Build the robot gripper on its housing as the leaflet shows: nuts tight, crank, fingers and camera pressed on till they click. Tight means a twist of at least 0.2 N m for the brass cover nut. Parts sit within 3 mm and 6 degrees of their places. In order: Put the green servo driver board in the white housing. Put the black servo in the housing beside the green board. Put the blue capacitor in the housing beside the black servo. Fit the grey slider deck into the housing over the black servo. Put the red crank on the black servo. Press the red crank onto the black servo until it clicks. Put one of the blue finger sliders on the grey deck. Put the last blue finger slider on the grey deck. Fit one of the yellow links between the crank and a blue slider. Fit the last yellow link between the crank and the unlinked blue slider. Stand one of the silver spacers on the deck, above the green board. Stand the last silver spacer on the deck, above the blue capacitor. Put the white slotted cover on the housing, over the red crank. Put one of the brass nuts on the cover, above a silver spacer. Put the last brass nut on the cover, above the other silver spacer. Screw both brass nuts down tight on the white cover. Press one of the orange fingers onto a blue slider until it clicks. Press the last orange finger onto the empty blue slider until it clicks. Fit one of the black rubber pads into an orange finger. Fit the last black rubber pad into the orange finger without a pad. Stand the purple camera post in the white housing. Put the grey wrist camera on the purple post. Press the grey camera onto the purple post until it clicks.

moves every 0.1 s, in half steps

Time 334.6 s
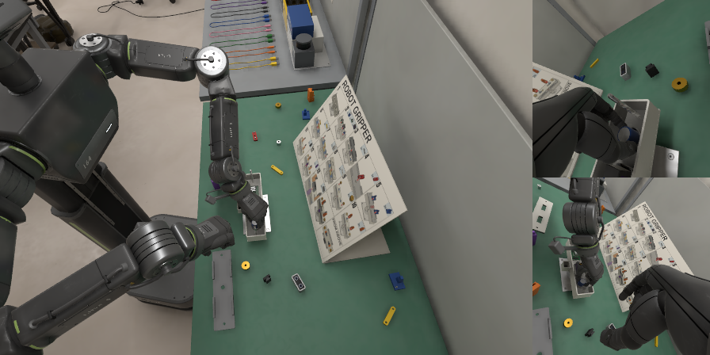C556 R462652312500600500567500575029t512511605i512568605m505537562r492534556l482533550e383612257 L476706349500600500423500564010t512476605i512446606m505462554r492465548l482466544e451629432

Li500499500
Lt500502500i500498500
Lt500502500i500498500
L499494501t500504499i500495499m500500501r500500501l500500501
L499486501t500503499i500496499m500502503l500501502
L499474501i500498500m500500503r500502503l500501504
L499462501m500500505r500501505
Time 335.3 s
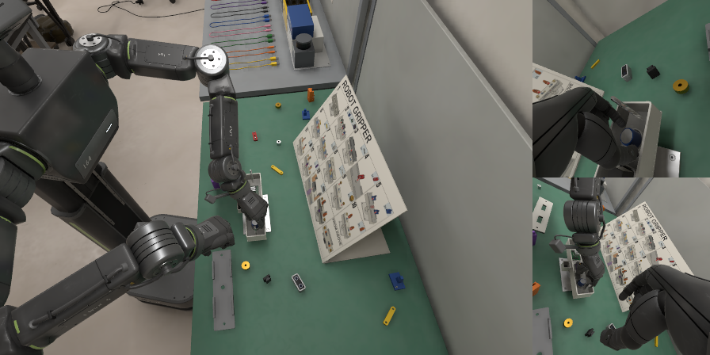C556 R462652312500600500567500575029t512511605i512568605m505537562r492534556l482533550e383612257 L476704349500600500423500564017t512481604i512440606m505463557r492466551l482467547e451628432

L497444503i500501500m500500505l500500503
L499430504t500500501m500500502
L499418504m500500502r500500502e504446513
L499416504m500500502l500500501e504444507
L504432510
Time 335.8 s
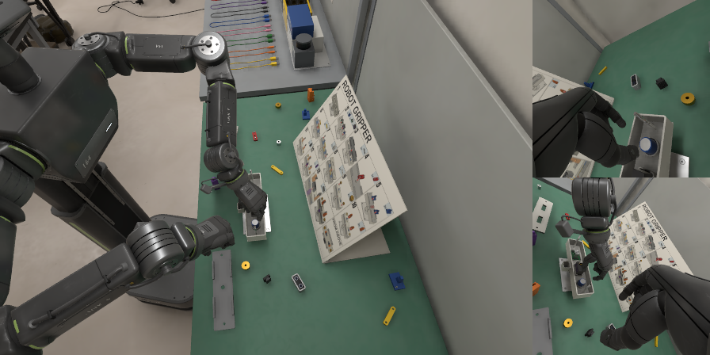C556 R462652312500600500567500575029t512511605i512568605m505537562r492534556l482533550e383611257 L476693349500600500423500564016t512481605i513441606m505463561r492466555l482467549e451620435

L510454516
L510474516
hold
Ll501500500
hold
hold
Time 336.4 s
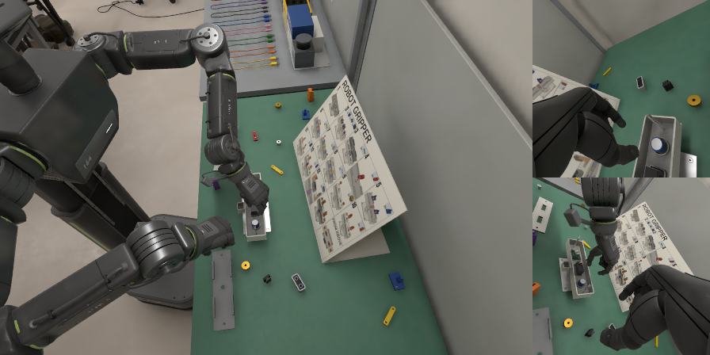C556 R462652312500600500567500575029t512511605i512568605m505537562r492534556l482533550e383612257 L478687351500600500423500564016t512481605i513441606m505464562r492466555l482467550e452616437

hold
Rt500498500i501504500m500500503
Rt500491501i503511501m499504519
Rt500484500i504517500m499520535
Rt500482498i503515499m501546536
Ri502509498m501544522
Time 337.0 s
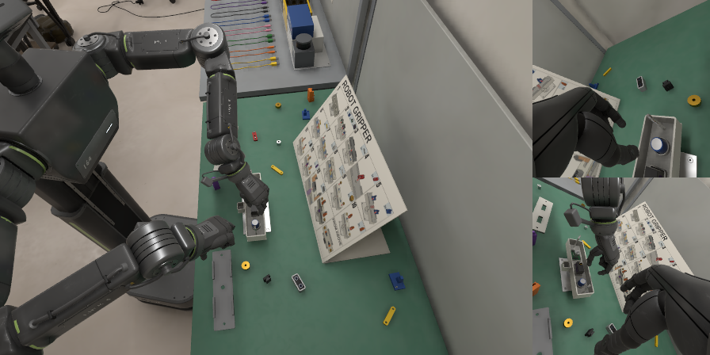C556 R462652312500600500567500575062t512496605i516585605m505557599r492534556l482533550e383612257 L478687351500600500423500564016t512481605i513441606m505464562r492466555l482467550e452616437

Ri504504499m501532506
Rm500514500
hold
hold
Rm500501500
R496502501t500508501i500497501m500496500 L500496506
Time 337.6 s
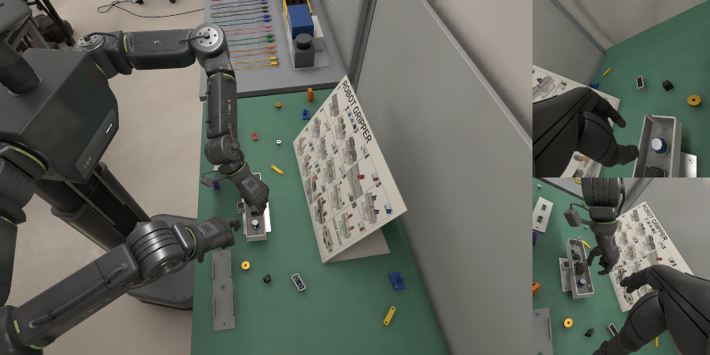C556 R462652312500600500567500575080t512490603i520589604m505589605r492534556l482533550e383612257 L478687351500600500423500564016t512481605i513441606m505464562r492466555l482467550e452616437

R486516503500502500500t500509501i500495501m500495500 L513486518
R475536503500506500500m500495500e483502494 L530472535
R463566506500518500500i500495500m500495500e473512490 L554458562
R459596504500530500500t500502501i500499500m500499500 L578450586
R459620504500544500500t500500501i500497500m500497500 L597448607
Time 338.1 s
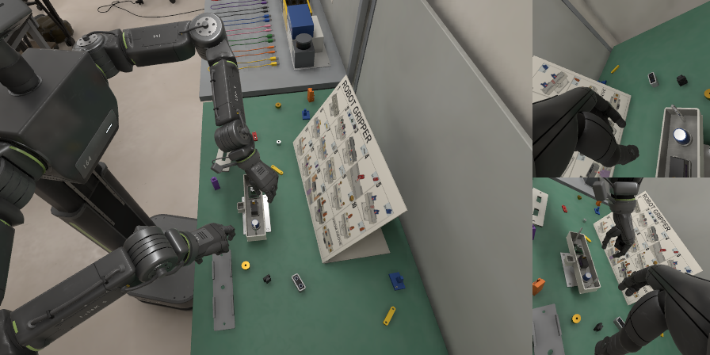C556 R457663312500600500574500568071t512499605i520582605m505582605r492534556l482533550e379613256 L486681360500600500423500564016t512481605i513441606m505464562r492466555l482467550e451613443

R462636504500556500500 L608454618
R467644504500564500500 L615460625e482480567
R472646506500566500500 L617470627
R477646506501566499500 L609478620
R483644506500562497500 L598488608
